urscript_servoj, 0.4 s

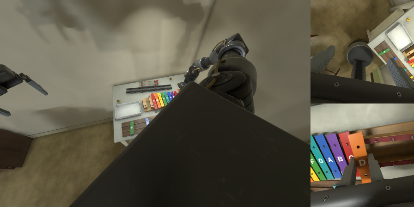R joints 50 80 -107 76 -26 15 -53, 305 -642 80, 13 17 -98, -56 -80 -22, 24. L joints 117 6 -109 71 -84 31 152, 590 102 503, 0 0 -100, 0 -100 0, 110. Torso joints 915. Base. Head -49 57. Camera 96 -53 817, 36 -41 -84, -75 -66 0
servoj([0.8692, 1.3891, -1.8602, 1.3344, -0.4510, 0.2533, -0.9316]) # right
rq_move(199) # right
servoj([2.0433, 0.1033, -1.9089, 1.2433, -1.4635, 0.5345, 2.6589]) # left
rq_move(0) # left
set_torso([0.915])
set_base([0.000, 0.000, 0.0000])
set_head([-0.8508, 1.0006])

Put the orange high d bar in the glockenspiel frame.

servoj([0.8564, 1.3755, -1.8620, 1.3187, -0.4366, 0.2564, -0.9275]) # right
rq_move(254) # right
servoj([2.0433, 0.1044, -1.9084, 1.2448, -1.4633, 0.5340, 2.6594]) # left
set_base([0.000, 0.000, 0.0001])
set_head([-0.8489, 1.0008])
